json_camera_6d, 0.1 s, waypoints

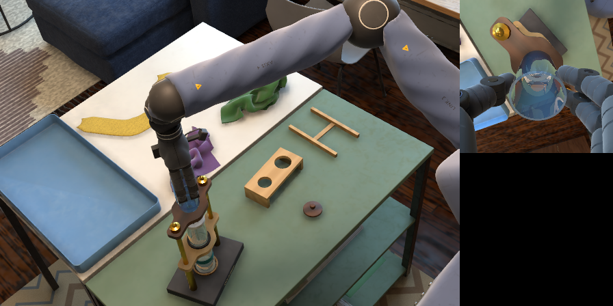R -115 76 1550, 12 67 73, 30 68 -67, 48, tips 0 -36 176, 15 35 178, -15 35 178. Camera 1576, -11 -67 -73
{"arm": {"position": [-0.115, 0.076, 1.550], "rotation": [0.946, -0.300, 0.121, 0.301, 0.680, -0.668], "gripper": 0.048, "thumb": [0.000, -0.036, 0.176], "index": [0.015, 0.035, 0.178], "middle": [-0.015, 0.035, 0.178]}}

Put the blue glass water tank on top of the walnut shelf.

{"arm": {"position": [-0.115, 0.078, 1.552], "rotation": [0.947, -0.299, 0.121, 0.300, 0.680, -0.669], "gripper": 0.033, "thumb": [0.000, -0.020, 0.172], "index": [0.015, 0.023, 0.175], "middle": [-0.015, 0.022, 0.175]}}
